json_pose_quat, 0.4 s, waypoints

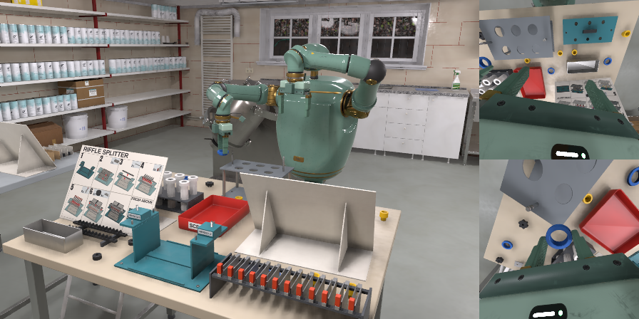R 525 -144 223, 0 0 -100, 43 91 0, 48. L 423 147 408, 0 0 -100, 0 100 0, 110. Base. Camera 1751 1053 663, -72 -64 -27, -67 74 1
{"right": {"position": [0.525, -0.144, 0.223], "rotation": [0.002, 0.218, 0.976, -0.001], "gripper": 0.048}, "left": {"position": [0.423, 0.147, 0.408], "rotation": [0.000, 0.000, -1.000, 0.000], "gripper": 0.110}, "base": [0.000, 0.000, 0.000]}

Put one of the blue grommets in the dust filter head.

{"right": {"position": [0.465, -0.041, 0.209], "rotation": [-0.001, 0.217, 0.976, 0.000], "gripper": 0.043}}
